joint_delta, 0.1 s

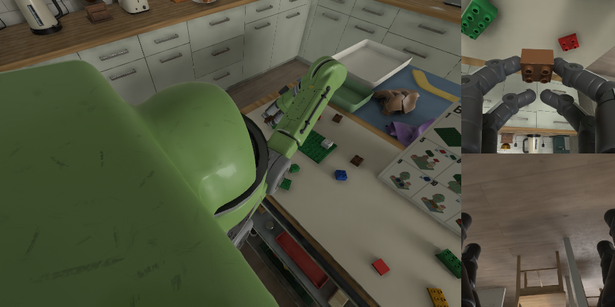R joints 52 -15 42 90 122 136 67, 306 -528 824, 3 -21 -98, 99 12 0, 126, tips 18 -74 147, 18 74 147, -18 74 147, -18 -74 147. L joints 30 5 75 36 26 -150 50, 421 549 987, -29 45 -85, -84 -55 0, 27, tips 18 20 148, 18 -23 148, -18 -9 144, -18 10 145. Torso joints 670. Base. Head 67 52. Camera 62 69 1510, 24 57 -79, 92 -39 0

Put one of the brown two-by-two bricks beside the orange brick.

R500501500499500500500500i500500500m500500500r500500500 L489513487495496511497485t500490497i500516495m500501500r500499500 B500500500 E500500
